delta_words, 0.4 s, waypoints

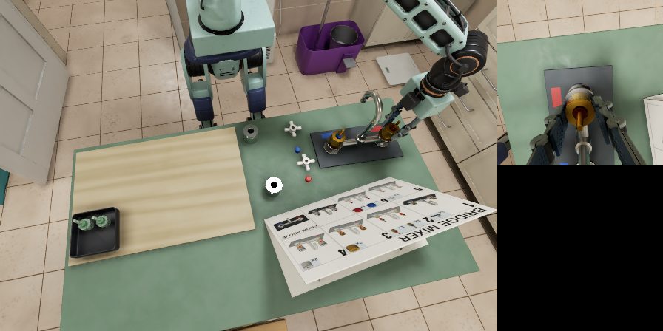R 444 667 414, 0 100 0, 34 0 -94, 39. Base. Camera 1639, 1 92 40, 100 -1 0

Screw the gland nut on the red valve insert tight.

R away 1 cw 55 close 11 B500500500
